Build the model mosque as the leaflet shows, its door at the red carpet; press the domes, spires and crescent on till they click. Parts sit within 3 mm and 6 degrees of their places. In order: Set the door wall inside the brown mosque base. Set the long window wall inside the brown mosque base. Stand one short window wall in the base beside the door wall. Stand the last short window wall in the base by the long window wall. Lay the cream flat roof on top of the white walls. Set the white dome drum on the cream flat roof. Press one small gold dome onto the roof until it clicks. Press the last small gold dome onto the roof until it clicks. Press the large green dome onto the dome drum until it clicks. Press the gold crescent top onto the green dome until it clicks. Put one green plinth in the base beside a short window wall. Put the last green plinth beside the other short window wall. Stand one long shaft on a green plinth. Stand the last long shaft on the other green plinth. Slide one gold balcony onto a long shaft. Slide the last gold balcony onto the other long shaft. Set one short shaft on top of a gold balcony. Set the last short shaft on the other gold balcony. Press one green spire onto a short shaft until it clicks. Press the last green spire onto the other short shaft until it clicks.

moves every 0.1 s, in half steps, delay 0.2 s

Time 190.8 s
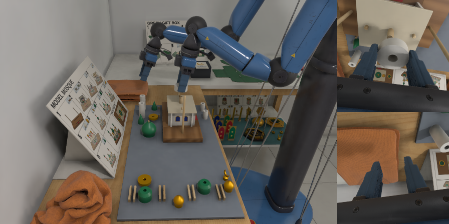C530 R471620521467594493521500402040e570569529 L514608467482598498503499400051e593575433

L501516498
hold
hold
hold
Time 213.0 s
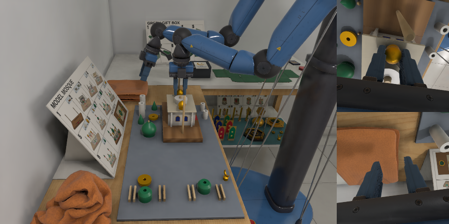C530 R470620521467594493521500402040e570569529 L515620480501600500600499503027e582571440

hold
L500500500500500500500
L500496500
L500480500
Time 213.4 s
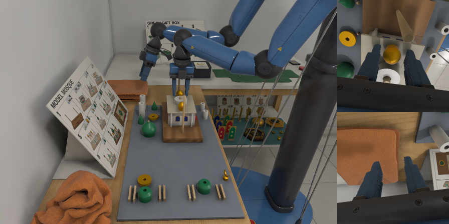C530 R471620521467594493521500402040e570569529 L515620480501600500600499503042e583571440

L499466497500502500500
L489462488498508499500
L480468477496516501535
L470476464496526501500
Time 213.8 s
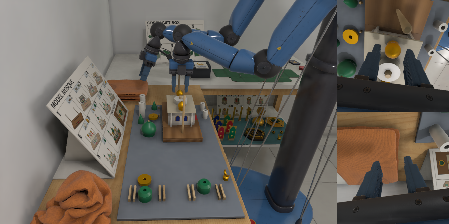C530 R471620521467594493521500402040e570569529 L513613478501600499600499499041e582571440

L461486453494532500500
L458494450491534501500
L458502450493534502500
L456510449493534502500
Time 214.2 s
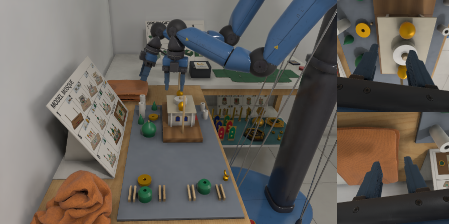C530 R471620521467594493521500402040e570569529 L505611468499600494597499475072e577569440

L456516449493534502500
L456524449492534504500
L456532449494534504500
L457538452494534504500
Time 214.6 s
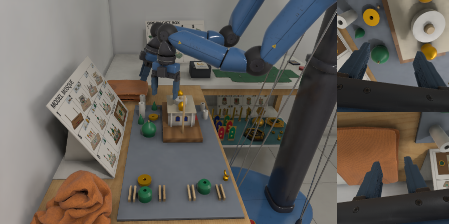C530 R471620521467594493521500402040e570569529 L495616457496599490587499451076e573568437

L459540452494534504500
L462538457494530504500
L466534463496526505500
L475524473498520506500
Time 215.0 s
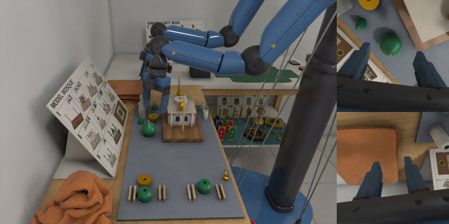C530 R471620521467594493521500402040e570569529 L485624447491599488572498431076e569566435

L487516483499512504500
L494508492
hold
hold
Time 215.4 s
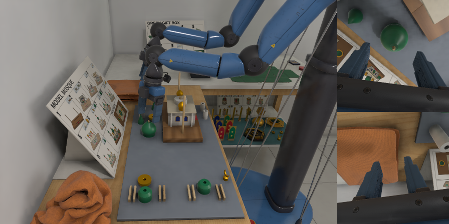C530 R471620521467594493521500402040e570569529 L483628444488599488567499426076e568566433

hold
L502510501
L502524501
L502538501
L500548500
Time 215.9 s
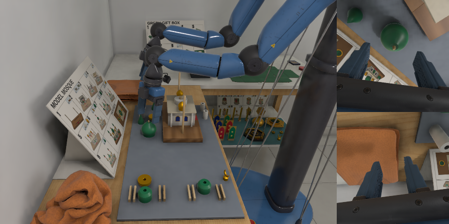C530 R471620521467594493521500402040e570569529 L483629444488598488567499426076e568566433

L501548498
L501540498
L500526500
L500514500500500500460
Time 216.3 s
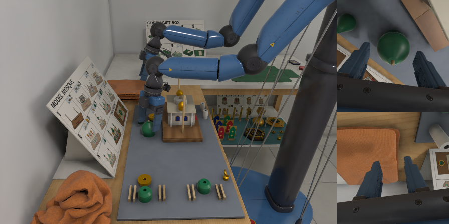C530 R471620521467594493521500402040e570569529 L483640444488599488567499426076e567565433

L500506500500500500460
L500504500500500500460
hold
L500500500500500500460
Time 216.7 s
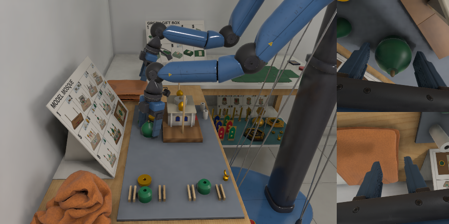C530 R471620521467594493521500402040e570569529 L483643444488599488567499426072e566564434

L500498500500500500460
L500498500500500500490
L500500500500500500490
L500500500500500500490
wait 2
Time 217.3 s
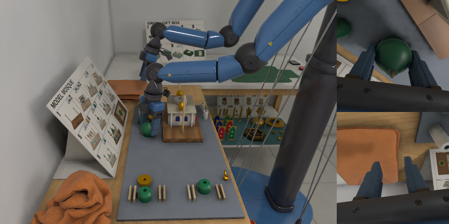C530 R471620521467594493521500402040e570569529 L483643444488599488567499426057e565564434

L502480501
L502458501
L499432502
L503412503
L522414516
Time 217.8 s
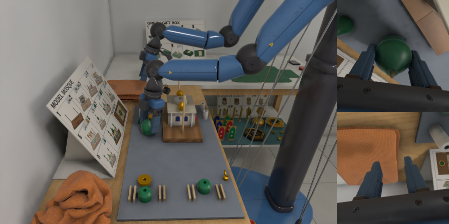C530 R470620521467594493521500402040e570569529 L483634444488599488567499426057e568566433

L547426531500496500500
L563440544500494500500
L573454554498494499500
L578460558498494499500
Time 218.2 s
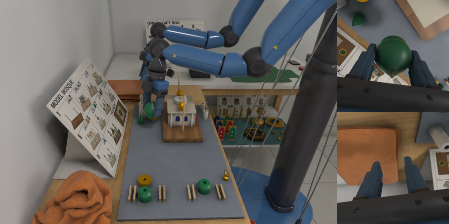C530 R470620521467594493521500402040e570569529 L489619448487598488568500427057e575569434

L578460556501494498500
L572464550501494498500
L563472544
L544486532501496498500
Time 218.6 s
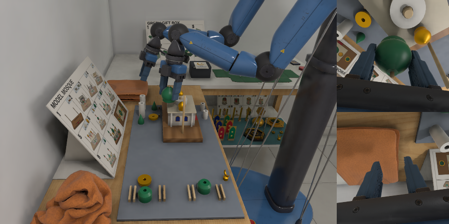C530 R471620521467594493521500402040e570569529 L508609462488598487572500430057e585572436

L527502520
L513516511
L505522504
L502514501
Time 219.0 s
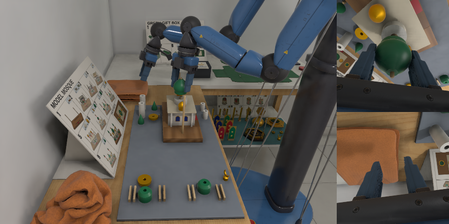C530 R471620521467594493521500402040e570569529 L514608467489598487573499432057e588573437

L500504500
hold
hold
L500504500
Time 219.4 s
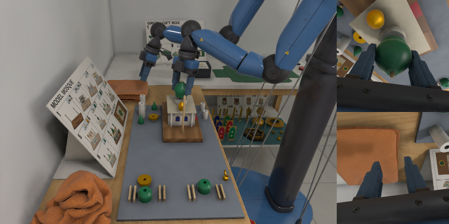C530 R471620521467594493521500402040e570569529 L514611467489599487573499432057e589574436

L498510499
L498514499
L500516500499500502500
L500518500
L502516501
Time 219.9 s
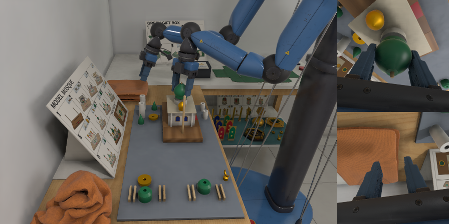C530 R471620521467594493521500402040e570569529 L514614467489598487573499432057e589574436

L502510501
hold
L500500500
L500494500
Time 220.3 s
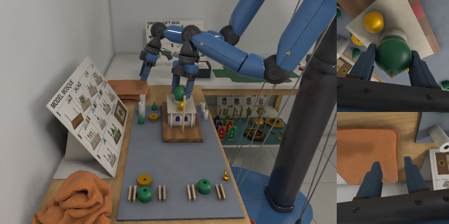C530 R471620521467594493521500402040e570569529 L514615467488598486573499432057e589574436

L500492500
hold
hold
hold
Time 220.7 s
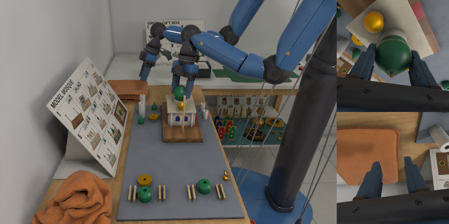C530 R470620521467594493521500402040e570569529 L514614467488598487573499432057e589574436

hold
hold
hold
L500496500
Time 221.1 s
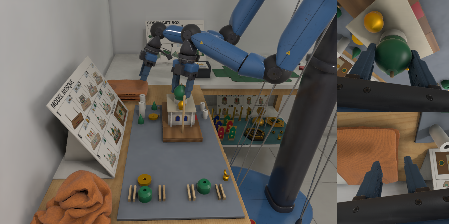C530 R471620521467594493521500402040e570569529 L514614467488598487573499432057e589574436

hold
hold
hold
L502502501
L503506499500500500515
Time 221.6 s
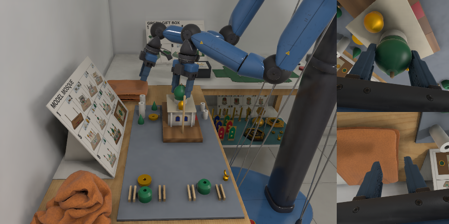C530 R471620521467594493521500402040e570569529 L514614467488598487573499432057e589574436

L503506499
hold
hold
hold
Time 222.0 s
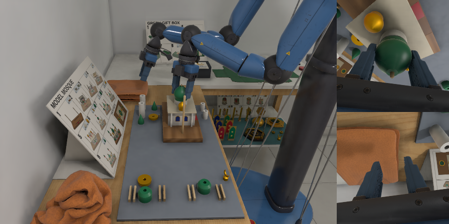C530 R471620521467594493521500402040e570569529 L514615467488598487573499432057e590574436

hold
L499498497
L487492487
L472484471
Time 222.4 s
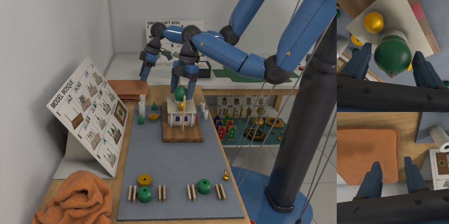C530 R471620521467594493521500402040e570569529 L514615466488598487573499432072e590574436

L453474451
L440468435500500500460
L438466426497504501460
L448470423495510503460
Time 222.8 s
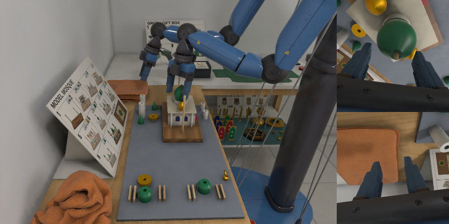C530 R471620521467594493521500402040e570569529 L507610458488598487573500432072e584572435

L471476429492522506500
L492482436490530509460
L503486440490532509465
L503488442490534511500
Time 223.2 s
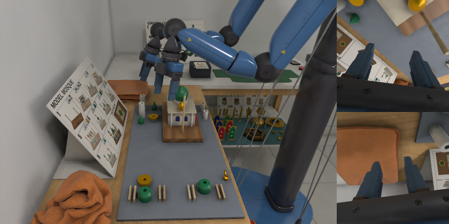C530 R470620521467594493521500402040e570569529 L497605442484598485564499423049e582572431

L502488444490534511500
L502488444492534512500
L502488444492534512500
L501488446492532512500
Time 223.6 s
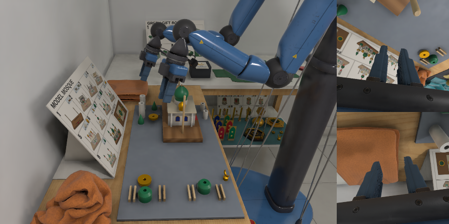C530 R471620521467594493521500402040e570569529 L498602428470594485539497408021e590575426

L503488446494532513500
L505490447496534513500
L513496449498536512500
L522504453499536510500
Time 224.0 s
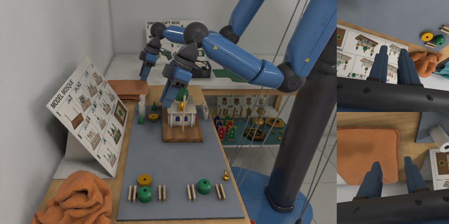C530 R471620521467594493521500402040e570569529 L498599417459591489518496402021e598576423

L530512455499534508500
L537518458500536506500
L546524463499536502500
L550528464499536502500
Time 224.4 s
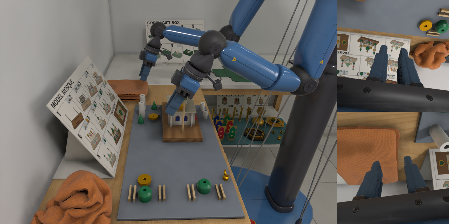C530 R471620521467594493521500402040e570569529 L505602406451587503487496401021e607577422

L556534466502536501500
L561538468501536498500
L563538470501536498500
L565540471501538498500
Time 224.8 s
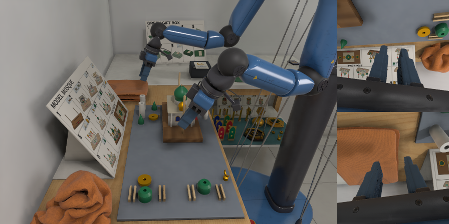C530 R471620521467594493521500402040e570569529 L517609398453587517461496408021e613577424

L567542470499538497500
L567544470499536496500
L567544472499536496500
L565544471499536496500
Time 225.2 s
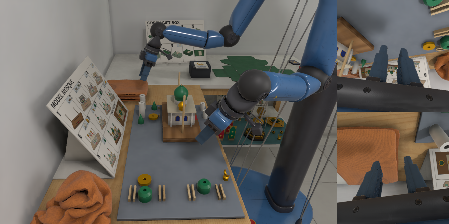C530 R471620521467594493521500402040e570569529 L532618392461587529436498423021e615577426

L557550475499530497500
L545552479499524497500
L527544488499514497500
L510532495499506497500
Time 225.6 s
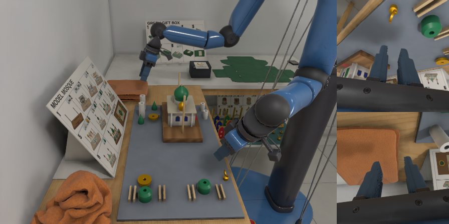C530 R471620521467594493521500402040e570569529 L544629387470588537420499440021e613577425

L503516499
L500504500498500499500
hold
hold
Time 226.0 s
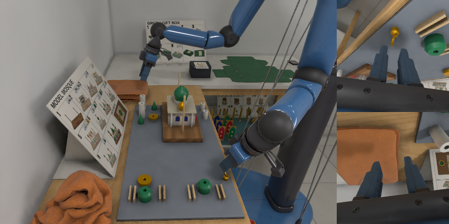C530 R471620521467594493521500402040e570569529 L546633386472588538419499442021e613577425

L500502500500506500500
L502506501500514500500
L502510501500522500500
L502514501500526500500
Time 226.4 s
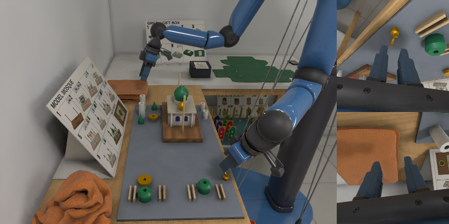C530 R471620521467594493521500402040e570569529 L546634386474588539416499446021e612577424

L502520501500522500500
L504524501500514500500
L502524501500508500500
L500520500500502500479
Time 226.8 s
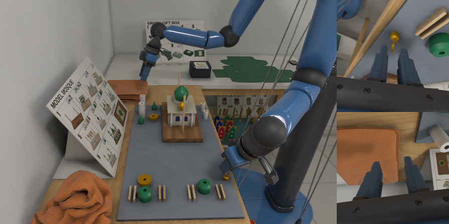C530 R471620521467594493521500402040e570569529 L546638386480588542409499459021e610577421

L500512500
hold
L502502501
hold
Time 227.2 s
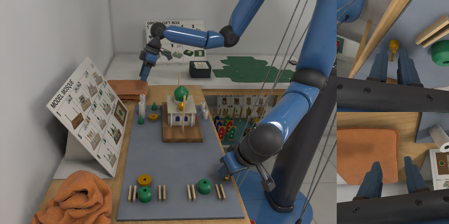C530 R471620521467594493521500402040e570569529 L546641386481588543408499461020e609577420

L500500500
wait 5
L500502500
hold
hold
L499480502
L497458509500502500500
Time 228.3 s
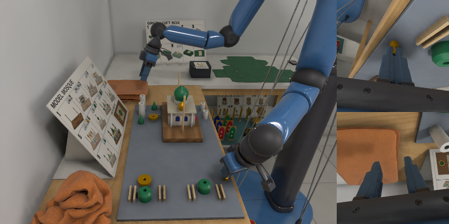C530 R471620521467594493521500402040e570569529 L546642386481588543408499461003e609577420

L488444536500506500500
L476438566500508500500
L469440585500510500500
L467448592502512501500
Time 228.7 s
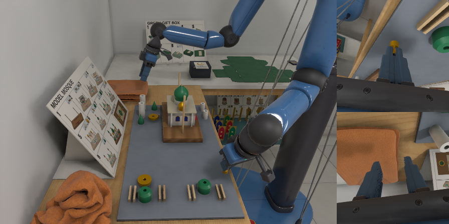C530 R471620521467594493521500402040e570569529 L543630394483589543407499464003e612577423

L464452593502512501500
L464452593502512501500
L465450592502512501500
L463450591502512501500
